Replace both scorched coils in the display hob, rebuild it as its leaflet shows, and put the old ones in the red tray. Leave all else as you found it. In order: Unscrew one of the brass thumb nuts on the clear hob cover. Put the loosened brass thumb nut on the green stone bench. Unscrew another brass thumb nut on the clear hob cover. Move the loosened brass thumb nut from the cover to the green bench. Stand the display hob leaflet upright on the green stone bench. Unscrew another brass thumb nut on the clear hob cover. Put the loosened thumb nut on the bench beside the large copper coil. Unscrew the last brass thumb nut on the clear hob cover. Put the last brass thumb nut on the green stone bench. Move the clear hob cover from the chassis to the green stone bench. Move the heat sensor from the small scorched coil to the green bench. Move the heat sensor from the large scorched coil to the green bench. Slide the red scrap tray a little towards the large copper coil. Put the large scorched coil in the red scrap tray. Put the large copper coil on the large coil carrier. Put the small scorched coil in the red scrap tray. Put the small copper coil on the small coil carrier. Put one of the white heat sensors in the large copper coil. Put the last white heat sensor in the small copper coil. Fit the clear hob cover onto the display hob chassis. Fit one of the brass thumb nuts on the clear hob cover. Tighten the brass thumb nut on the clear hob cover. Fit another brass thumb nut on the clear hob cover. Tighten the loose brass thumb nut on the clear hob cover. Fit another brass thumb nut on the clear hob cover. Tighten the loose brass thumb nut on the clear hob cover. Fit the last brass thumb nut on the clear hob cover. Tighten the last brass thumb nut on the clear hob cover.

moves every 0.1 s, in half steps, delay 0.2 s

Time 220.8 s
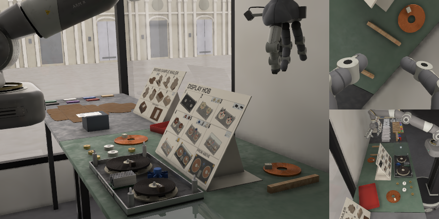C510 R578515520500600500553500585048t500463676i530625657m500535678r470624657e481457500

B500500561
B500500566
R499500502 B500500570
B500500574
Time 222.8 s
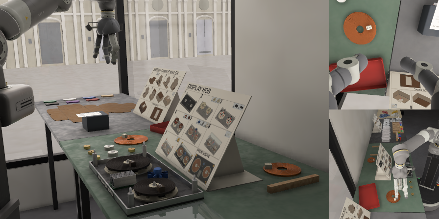C510 R432515670500600500450500587048t500463676i530625657m500535678r470624657e405457576

B500500530
R502500501 B500500522
B500500515
R505500498
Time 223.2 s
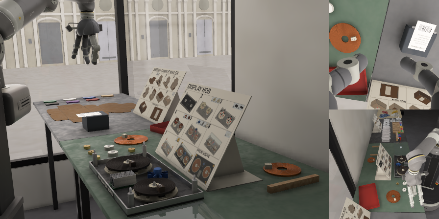C510 R412515674500600500442500581048t500463676i530625657m500535678r470624657e395457577

B505500501
B517500500
B532500500
B545500501
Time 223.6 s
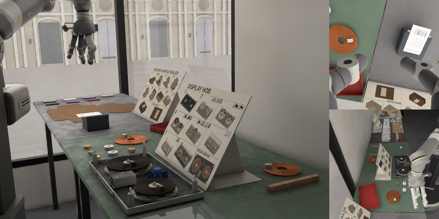C510 R412514676500600501441499581048t500463676i530625657m500535678r470624657e394457581

B553500501
B556500501
B555500501
B548500501
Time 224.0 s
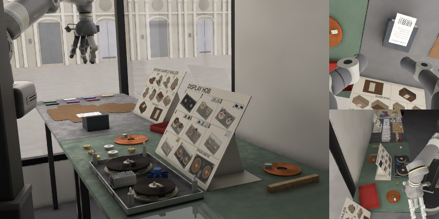C510 R409515700500600500441500581048t500463676i530625657m500535678r470624657e392457603

B539500500
B526500500
B511500499
B501500492
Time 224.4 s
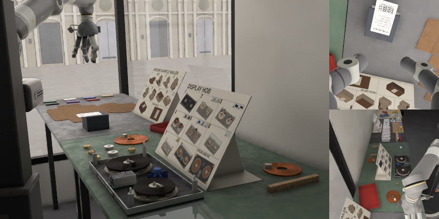C510 R407516717500600500441500581048t500463676i530625657m500535678r470624657e390457620

B499500480
R504498500 B500500466
B500500453
R504502500500502500500 B500500443
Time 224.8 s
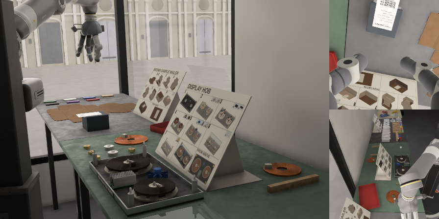C510 R418515715500600500445500584048t500463676i530625657m500535678r470624657e396457620

B500500436
B499500431
B499500427
R501500498 B500500427
